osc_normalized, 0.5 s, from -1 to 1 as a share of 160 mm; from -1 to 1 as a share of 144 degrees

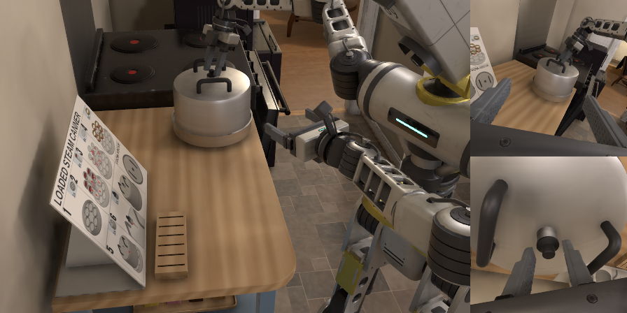R 124 -711 207, 34 6 -94, -18 98 0, 36. L 240 -200 327, -5 -99 -13, -100 5 4, 94. Base. Camera 840 490 891, -45 -67 -59, -83 55 1

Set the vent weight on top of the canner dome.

[-0.153, 0.029, 0.399, 0.000, 0.000, 0.000, -0.38, 0.000, 0.000, 0.000, 0.000, 0.000, 0.000, -0.70, 0.000, 0.000, 0.000]
